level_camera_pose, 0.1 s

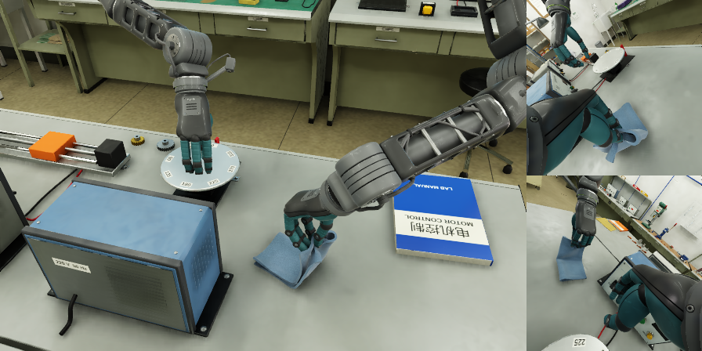R -128 512 696, 0 100 0, 9 0 -100, 29, tips 15 25 124, 21 69 125, 4 69 125, -12 69 121. L 79 582 546, 6 100 -3, 80 -7 -59, 0, tips 15 -36 126, 21 -50 126, 4 -48 125, -13 -47 122. Base. Camera 680, -1 62 78, 100 2 0
R468628424500600500509500400029t500500500i500500500m500500500r500500500 L520645387506600497580493441000t500500500i500500500m500500500r500500500 B500500500

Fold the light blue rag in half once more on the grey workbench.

L518646388509600495580490441000t507450471i496529484m502514492
